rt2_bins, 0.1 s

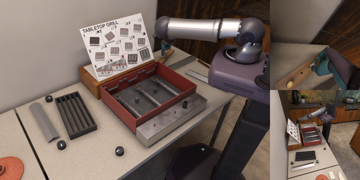R 560 -359 72, 6 4 -100, 49 -87 0, 0, tips 15 37 124, 16 60 125, 7 44 67, -10 42 60, -21 40 55. Base. Camera 57 907 833, 39 -67 -64, -86 -51 1

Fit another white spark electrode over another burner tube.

0 128 128 129 128 128 128 255 128 128 128 128 128 128 128 128 128 128 128 128 128 128 128 128 128 128
